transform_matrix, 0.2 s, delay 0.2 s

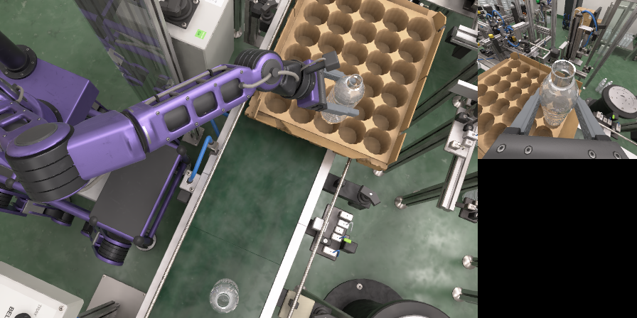R 666 310 235, 71 35 -61, 44 -90 0, 57. Camera 578 -57 1048, -8 19 -98, 92 40 0
matrix: 0.548 0.439 0.712 0.666 0.268 -0.899 0.348 0.310 0.793 0.000 -0.610 0.235; gripper: 0.057

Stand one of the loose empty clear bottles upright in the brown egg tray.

matrix: 0.546 0.437 0.715 0.667 0.265 -0.899 0.347 0.315 0.794 0.000 -0.607 0.218; gripper: 0.051
